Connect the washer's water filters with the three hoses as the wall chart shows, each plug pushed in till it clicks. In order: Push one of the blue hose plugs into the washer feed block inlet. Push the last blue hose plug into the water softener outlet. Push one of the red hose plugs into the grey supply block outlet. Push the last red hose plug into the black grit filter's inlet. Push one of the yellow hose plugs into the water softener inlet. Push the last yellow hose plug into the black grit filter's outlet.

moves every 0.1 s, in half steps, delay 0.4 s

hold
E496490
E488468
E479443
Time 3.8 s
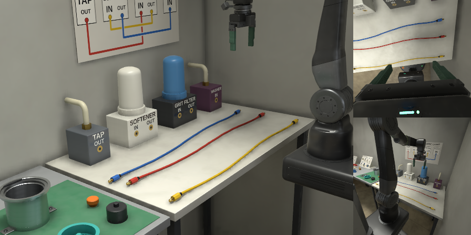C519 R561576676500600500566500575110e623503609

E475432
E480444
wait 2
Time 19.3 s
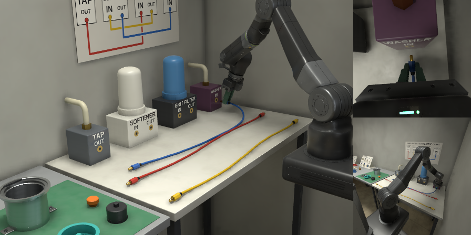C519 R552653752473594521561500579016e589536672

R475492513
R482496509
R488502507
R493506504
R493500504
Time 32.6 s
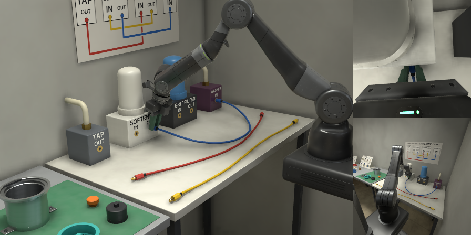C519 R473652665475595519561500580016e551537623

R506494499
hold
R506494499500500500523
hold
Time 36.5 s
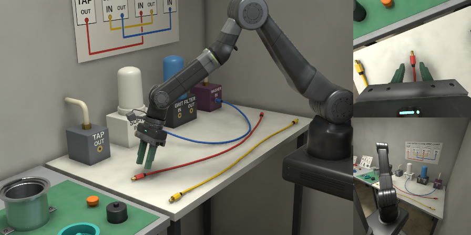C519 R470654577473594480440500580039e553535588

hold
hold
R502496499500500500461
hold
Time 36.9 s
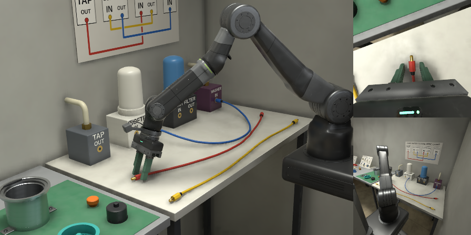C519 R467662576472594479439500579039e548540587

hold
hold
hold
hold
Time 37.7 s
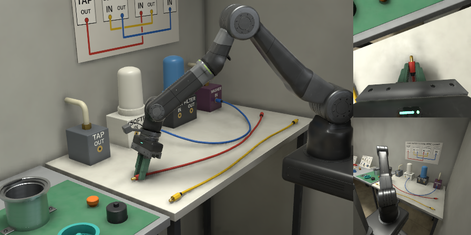C519 R467663575473594479439500579016e548541587

R502446503
R503434505
R501444506
R502472503
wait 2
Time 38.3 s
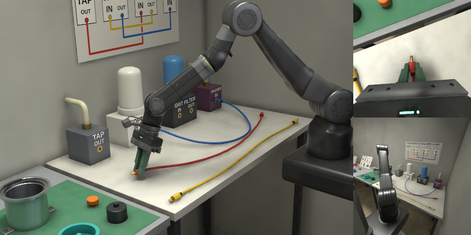C519 R467657576473594479439500579016e551537587

hold
R499494506500512500500
R491492512500526500500
R480490524500540500500
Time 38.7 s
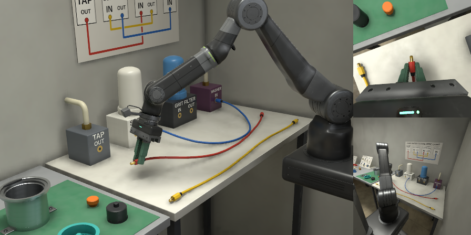C519 R467650577473594479439500579016e554534588

R469490533500550500500
R463492539500554500500
R460496541501556502500
R460500541501556502500
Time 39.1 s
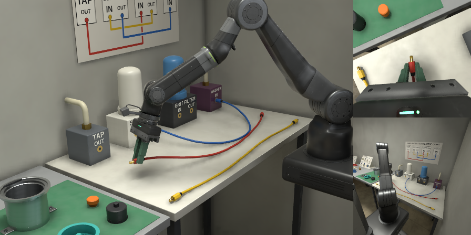C519 R466649578471594482447500585016e554534588

R462504542501558502500
R463506544500558500500
R465506543500556500500
R464506541501556502500
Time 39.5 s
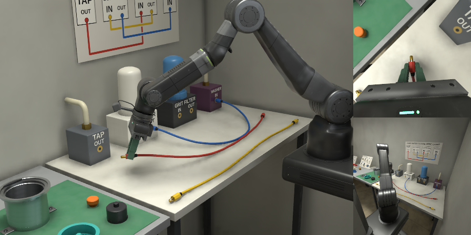C519 R458648585467594494482500598016e551537588

R463506539501556502500
R465506535500550500500
R471504530500542500500
R482502520501526502500
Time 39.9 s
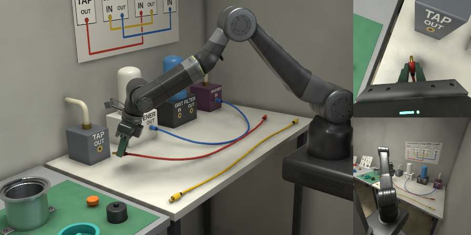C519 R449649594467594508524500597016e546543589

R491502512
R499500506498502501500
hold
hold
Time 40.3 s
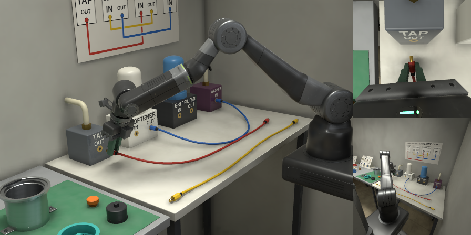C519 R442651602473594520557500582016e539552589

hold
hold
hold
hold
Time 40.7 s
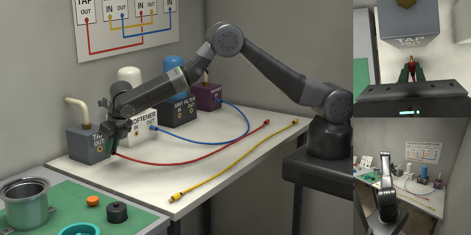C519 R440652603473594521561500579016e538554590

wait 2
R488498515
R475500527
R474500526
R483500515
R491500508
R495506508
R493504511
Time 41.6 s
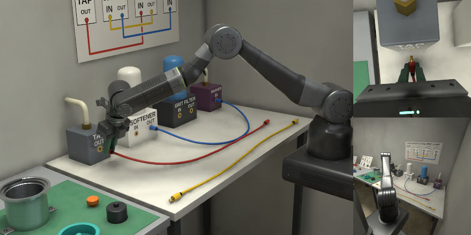C519 R437652606473594520561500579016e536556591

R484502517
R476502522
R476502522
R480502517501500502500
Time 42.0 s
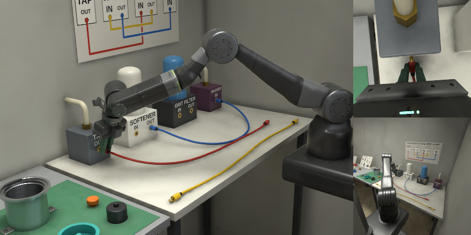C519 R434653608473594521561500579016e534559592

R487502513
R495502503
R504500495
R507500496
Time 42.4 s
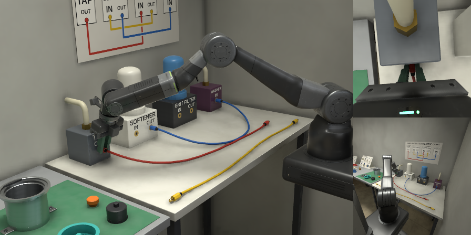C519 R432652611474594520561500579016e532563594

hold
hold
R504500500500500500524
hold
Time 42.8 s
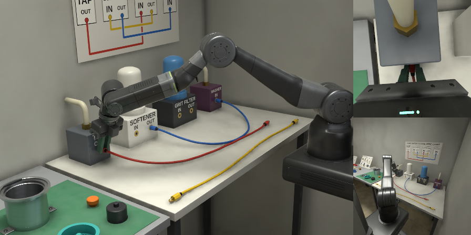C519 R432652611473594521561500579016e532562593

hold
hold
hold
hold
hold
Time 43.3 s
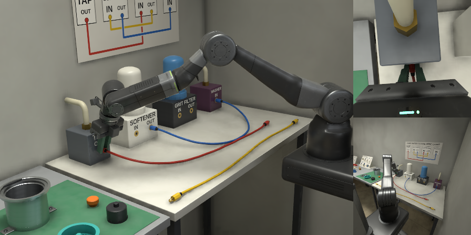C519 R432652611472594521561500580020e533561593

hold
R510482494
R523464488
R553450495500502500500
R585448511500506500500
R606458535500514500500
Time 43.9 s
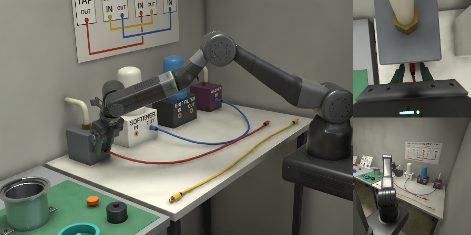C519 R432653610473594521561500579040e533561593

R618474554500524500500
R620490565499530498500
R617496569499532498500
R618496573502532499500
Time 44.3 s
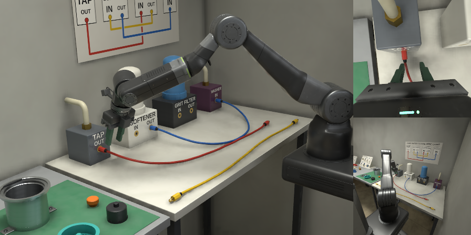C519 R445643611473594522563500578040e541548593

R621496571502532499500
R620498569500532500500
R616502570500534500500
R617504569499534498500
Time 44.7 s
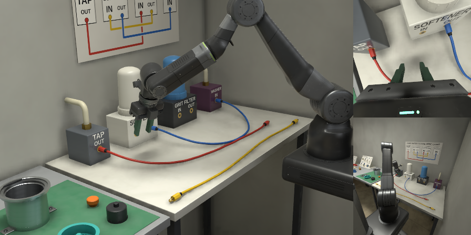C519 R469641625478594526578501562040e554532599

R618502566501532497500
R619498568502532499500
R620498572500532500500
R618498573500532500500
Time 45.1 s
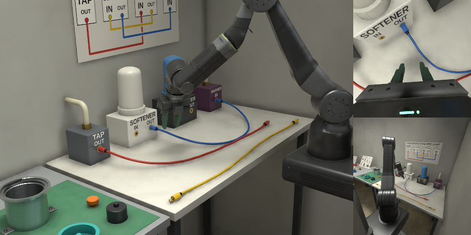C519 R494641640485594531591501542040e566523605

R615498572500532500500
R614496571502532499500
R615498568502534499500
R616502567500534500500
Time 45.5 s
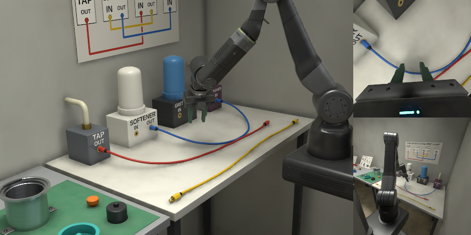C519 R519641655493594533598501519040e576517612

R616506567499532498500
R614504563501532497500
R612502560502532499500
R612506560502532499500
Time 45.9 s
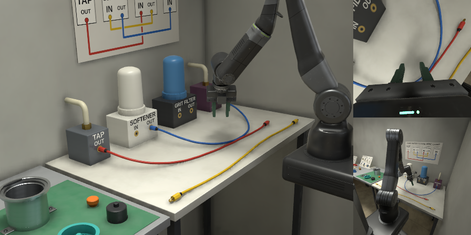C519 R543641670501594534600501495040e586513619

R611512558502532499500
R601526553502532499500
R586534548502530499500
R559534534502522499500
